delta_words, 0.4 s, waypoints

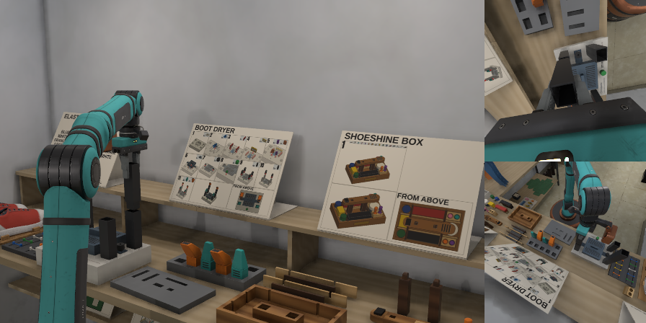R -358 371 1685, 0 100 0, -56 0 -83, 33. Camera 1461, 0 19 98, 100 0 0

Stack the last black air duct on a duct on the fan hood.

R left 1 down 10 near 2 tipaway 0 close 33
